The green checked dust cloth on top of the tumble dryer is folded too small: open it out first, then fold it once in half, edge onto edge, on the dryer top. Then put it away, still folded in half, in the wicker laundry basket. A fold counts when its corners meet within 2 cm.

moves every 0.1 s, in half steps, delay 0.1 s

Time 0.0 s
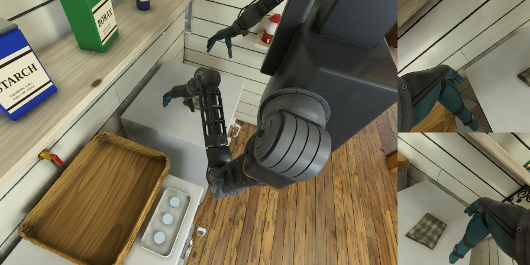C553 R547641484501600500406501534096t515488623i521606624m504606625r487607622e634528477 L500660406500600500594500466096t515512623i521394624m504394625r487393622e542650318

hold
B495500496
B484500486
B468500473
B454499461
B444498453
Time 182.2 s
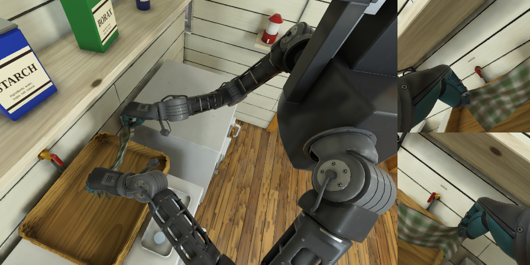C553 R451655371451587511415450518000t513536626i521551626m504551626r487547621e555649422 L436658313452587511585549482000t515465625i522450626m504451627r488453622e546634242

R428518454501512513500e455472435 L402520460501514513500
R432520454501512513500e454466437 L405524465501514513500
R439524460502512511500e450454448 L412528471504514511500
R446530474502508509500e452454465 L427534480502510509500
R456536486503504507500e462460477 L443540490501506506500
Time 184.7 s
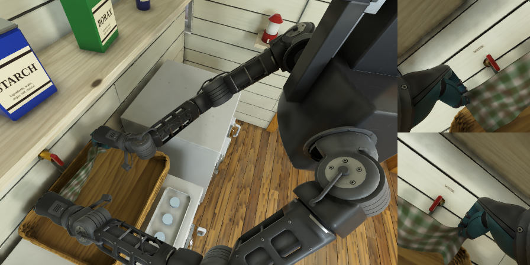C553 R425670359442579521426439527000t513536626i521551626m504551626r487547621e538633404 L403672302442579521574561473000t515465625i522450626m504450627r488453622e530629254

hold
hold
hold
hold
hold
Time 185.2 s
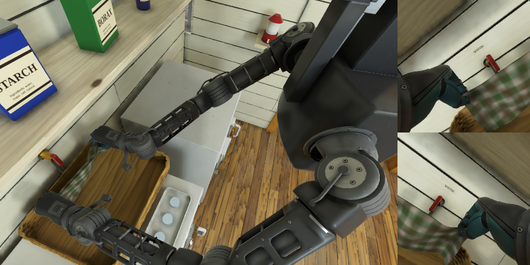C553 R425670359442579521426439527000t513536626i521551626m504551626r487547621e538633404 L403672302442579521574561473000t515465625i522450626m504450627r488453622e530629254

hold
hold
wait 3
R527526489497502493500e500502510 L527526489497500493500
R551552481495502487500e500504518 L551550481495500487500
R560562478493500484500e498502520 L560562476495500485500
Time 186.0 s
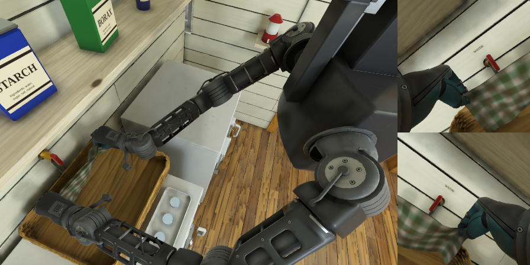C553 R428673358445581520424441528000t513536626i521551626m504551626r487547621e538634406 L406675301445581520576559472000t515465625i522450626m504450627r488453622e533630251

R549554482495500487500e495496513 L551550482496500489500
R536544485496500489500e494494509 L538542486496500489500
R536544485497500487500e497496505 L536540487496500489500
R536544485495500487500e498496502 L536540487495500487500
R533544489495500487500e498496502 L536542487495500487500
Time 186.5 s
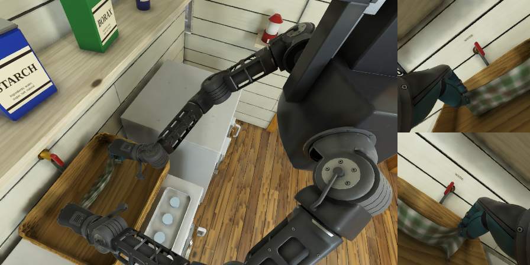C553 R441686353454587517418451530000t513536626i521551626m504551626r487547621e537633408 L418688297454587517582549470000t515465625i522450626m504450627r488453622e538631246

R533546489496500489500e498498500 L536542487496500489500
R537548488497500487500 L538546484496500489500
R543554483494500482500 L545550483493500484500
R545556481492500480500 L545550481492500480500
R543548483494500482500 L543542483494500482500
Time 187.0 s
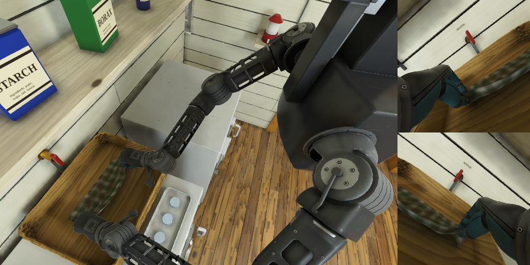C553 R451699349465593512413463532000t513536626i521551626m504551626r487547621e539635407 L429700293465593512587537468000t515465625i522450626m504451627r488453622e541630242

R540538486495500487500 L538534486497500487500
R524522491 L526522493
R509510498 L511510496
Lt501480493
R502500500
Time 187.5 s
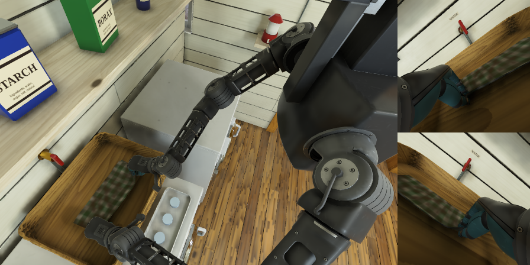C553 R457706347472596510410471533000t513536626i521551626m504551626r487547621e541637406 L435705290472595511590530468001t515466626i522450626m504450627r488453622e542629240

hold
hold
R502500500500500498500r501500500 L504506499497500497500
Rt503512495i499495498m500501498r500506501 L506506499497500495500t501488496i499503499m500500498r499494500
R504500499499500496500t502497498i500512501m500512500r499517502 L506506499497500495500t500502498i500488501m500487499r500487501
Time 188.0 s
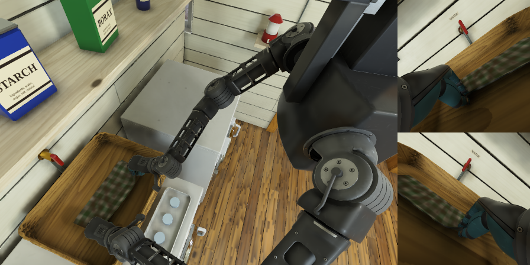C553 R458706347473596510410471533000t513536626i521551626m504551626r488548621e541637406 L435705290473596510590529468001t515466626i522450626m504450627r488453622e542628240

R504500499t502487499i500519500m500515500r500520501 L506506499497500495500t500511499i500481501m500482500r500478500
R504500499499500496500t502484500i500520500m500519500 L504502499497500495500t500514499i500480499m500480500r500484500
R502498498i500514499m500512500r501509499 L500498498t500513500m500488499r501492499
R502496498499498496500t500495500i500505499m500506500r500506499 L503500497499502496500t500510500i500494499r500494499
R506498499499498496500m500501500e494494507 L507500497497502495500t499507501i500499500
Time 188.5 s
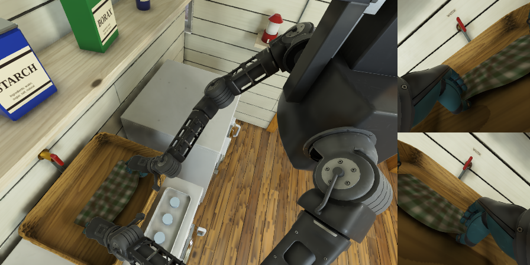C553 R459705346476597509409474533035t515522625i521572626m504572626r488570622e541637407 L436706290476597508591525467032t515476624i521428625m504429625r488432622e541627239

R509498496497500493500e492490508 L509498496495500493500
R513498495496500491500e490490508 L513498495496500489500
R518498494495500487500e492492508 L516498493497500487500
R518496494495500487500e492492508 L518496494496500489500t500501500
R517492496497500487500 L518492494496500489500t500497500
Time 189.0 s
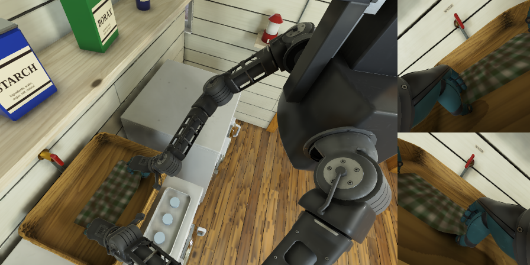C553 R462705345484598506407483533035t515521624i521572625m504572625r488573621e539635409 L439705289484599505593517466039t515482625i521428626m504428625r487427621e540623237

R517486496496500489500 L516486491494500489500t500496500
R517474498498500491500 L512472490496500491500
R516462501 L508460490e501468478
R513450505499500496500 L506450489499500496500
R511450505 L505448489
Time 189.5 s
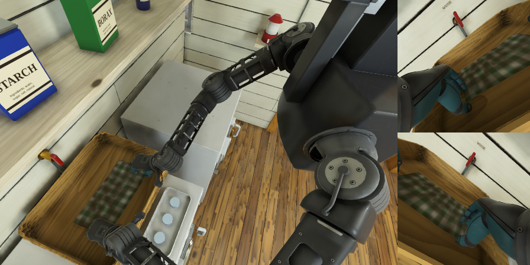C553 R467699345491599504406490534035t515521624i521572625m504572625r488573621e538634414 L443699286491600502593509466035t515478625i521428626m504428625r487427621e540616232

R507464504 L504466493
L503486497
hold
hold
hold
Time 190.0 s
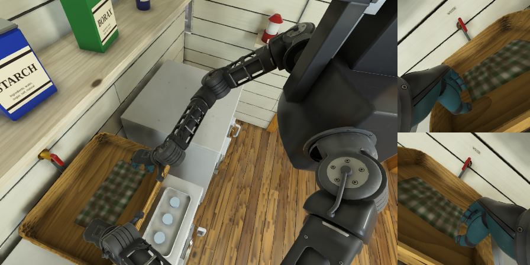C553 R468693345492600503406491534035t515521624i521572625m504572625r488573621e537634416 L444693285492600502594508466035t515478625i521428626m504428625r487427621e540613230

hold
L500502502
hold
L500500502
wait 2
R510470502e493490515 L508468490502500500500
R521438505500500502500e490484527 L519436480502500502500
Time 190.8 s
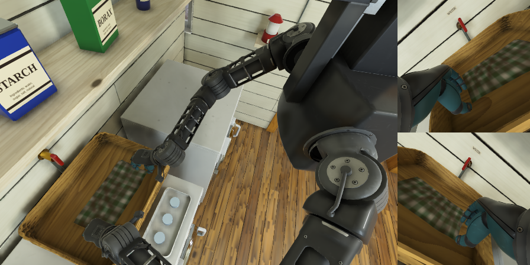C553 R468692345492600503406491534035t515521624i521572625m504572625r488573621e537633416 L444693285492600502594508466035t515478625i521428626m504428625r487427621e541613229

R527420506502500502500 L525418469502500502500
R534424505502500502500 L529422471502500502500
R540428505502500502500 L533426470503500503500
R545432502503500505500 L535430469503500505500
R549436499503500505500e494490511 L538434467503500505500
